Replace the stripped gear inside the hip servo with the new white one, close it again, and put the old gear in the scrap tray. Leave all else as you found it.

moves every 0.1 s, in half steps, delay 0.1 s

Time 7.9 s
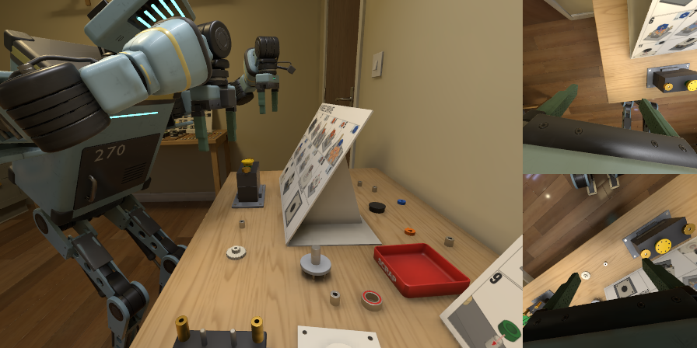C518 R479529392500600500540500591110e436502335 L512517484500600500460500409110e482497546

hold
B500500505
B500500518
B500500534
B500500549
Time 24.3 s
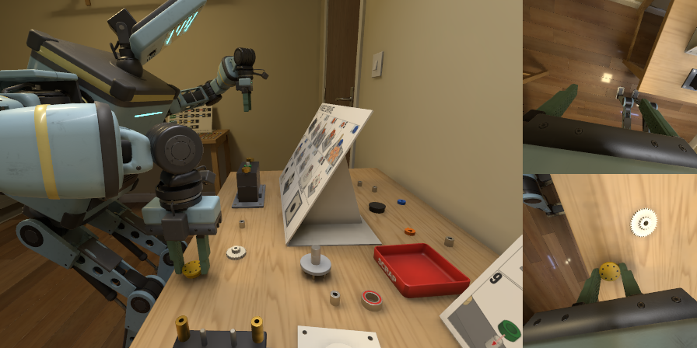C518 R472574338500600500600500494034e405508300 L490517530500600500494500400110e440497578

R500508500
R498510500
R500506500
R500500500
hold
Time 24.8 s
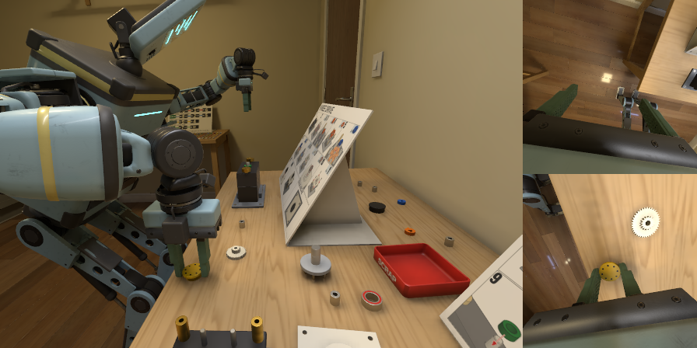C518 R472575338500600500600500494034e405508300 L490517530500600500494500400110e440496578

hold
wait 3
R500500500500500500514
R500500500500500500512
hold
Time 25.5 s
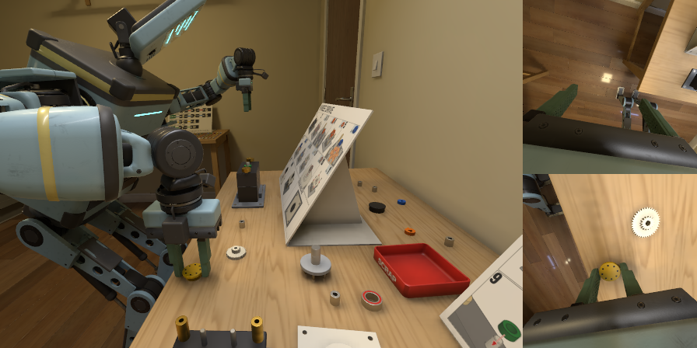C518 R472575338500600500600500494044e405508300 L490517530500600500494500400110e440496578

hold
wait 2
R500490500
R500480500
R500470502
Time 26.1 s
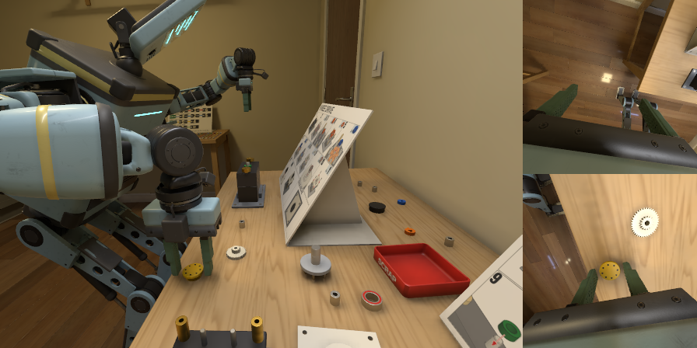C518 R472573338500600500600500494046e405508300 L490517530500600500494500400110e440496578

R498462502
R498456502
R500452500
R501448504
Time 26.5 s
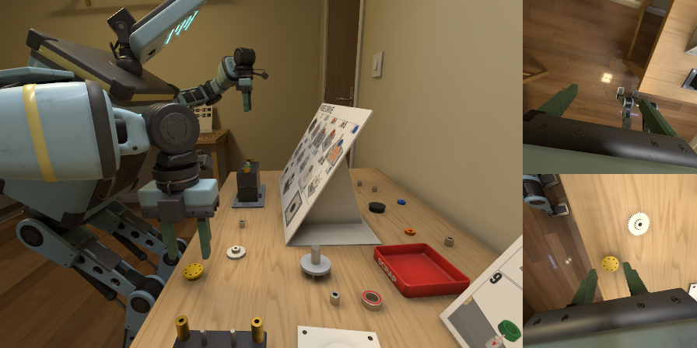C518 R471565338500600500600500494046e404506300 L490517530500600500494500400110e440496578

R504444509
R506442521
R511446535
R516456552
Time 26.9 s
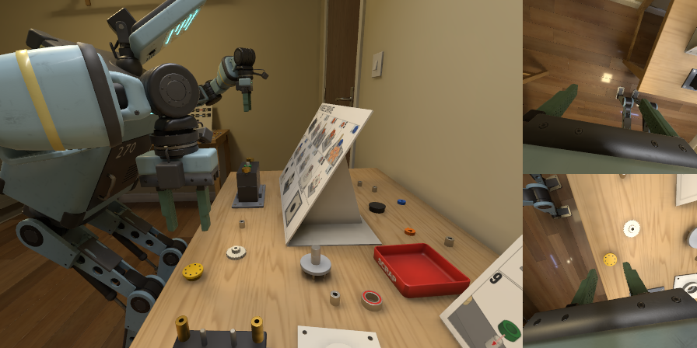C518 R473551343500600500600500494046e408504301 L489517530500600500494500400110e440496578

R520468563e556478516 Le498500500
R522480571
R523486577
R519490580
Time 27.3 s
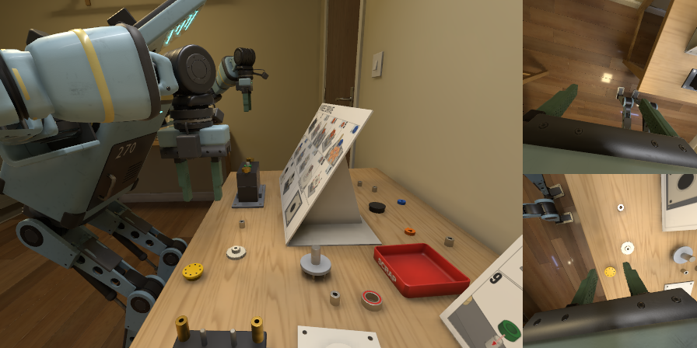C518 R476546356500600500600500494046e418500304 L490517530500600500494500400110e440496578

R520490582
R522488583
R524488583e570478546
R524488581
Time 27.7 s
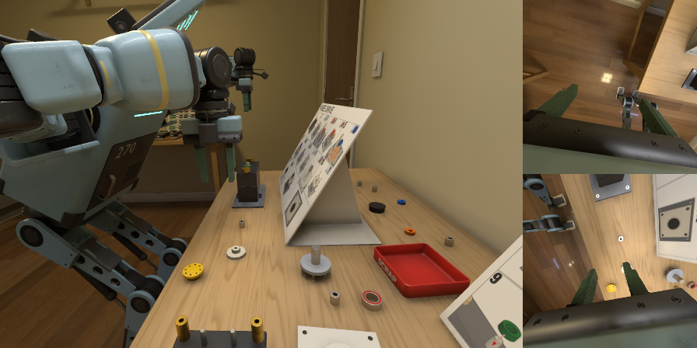C518 R481544374500600500600500494046e433498311 L490517530500600500494500400110e440496578

R523488579
R523488579
R523488579
R521490577e552484559
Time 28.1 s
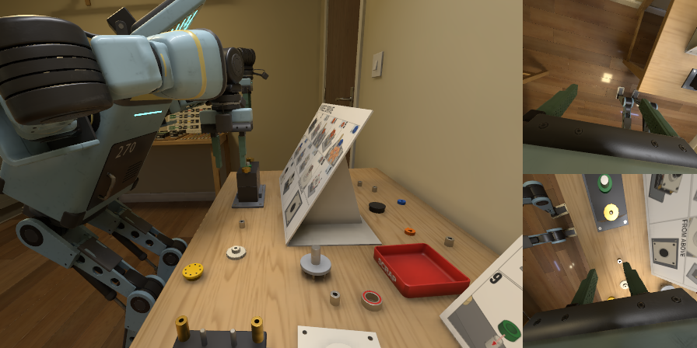C518 R486541391500600500600500494046e447494322 L490517530500600500494500400110e440496578

R520492574e546484558
R519496570e541488557
R517498568
R517500566
